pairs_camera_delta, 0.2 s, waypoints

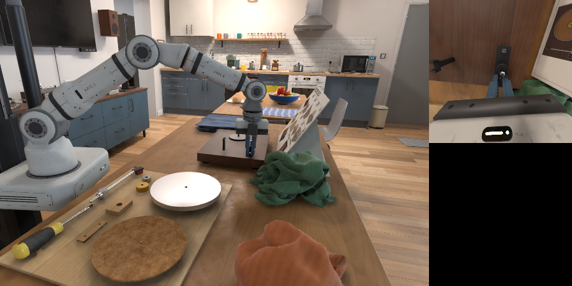R 130 32 947, -2 94 33, 100 3 -5, 8. Base. Camera 401, 2 -94 -33

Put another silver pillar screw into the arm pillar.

position x=-1 y=+0 z=+1 rotation rx=-0.2 ry=+9.4 rz=+3.3 grip=-8 | base forward=+0 left=+0 turn_left=+0.0
